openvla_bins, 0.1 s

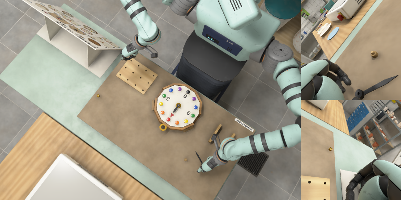R -95 -188 1227, -2 24 97, -97 24 -8, 0, tips 12 34 90, 16 41 91, 5 38 53. L 244 296 1228, -1 24 97, 70 -69 18, 15, tips 14 -20 90, 14 -59 92, 6 -36 62. Base. Camera 1289, 1 -24 -97

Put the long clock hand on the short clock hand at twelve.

128 128 128 128 128 128 1 128 128 128 128 128 128 128 128 128 128 129 132 128 128 128 49 128 128 128 128 128 128 128 128 128 128 128 128
